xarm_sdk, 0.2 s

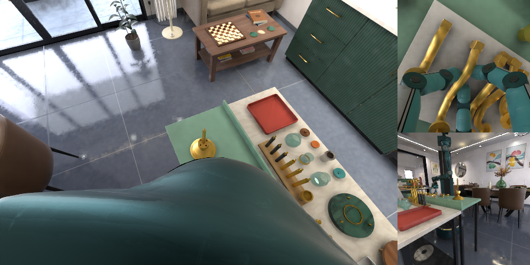R 186 -223 811, 25 -30 -92, -76 -65 1, 17, tips 0 -14 151, 16 9 152, -16 9 153. Base. Camera 91 17 1700, 44 13 -89, 28 -96 0
arm.set_servo_cartesian([185.5, -222.7, 810.7, 179.4, -23.2, -49.0])
arm.set_gripper_position(97)
arm.move_thumb(0.0, -13.6, 151.5)
arm.move_index(16.0, 9.2, 152.2)
arm.move_middle(-15.8, 9.1, 152.6)
base.move(0.0, 0.0, 0.0)

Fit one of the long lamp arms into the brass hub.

arm.set_servo_cartesian([185.0, -221.2, 812.5, 179.4, -23.1, -48.9])
arm.set_gripper_position(12)
arm.move_thumb(0.0, 2.2, 142.2)
arm.move_index(9.7, 5.6, 149.3)
arm.move_middle(-10.5, 5.5, 150.1)
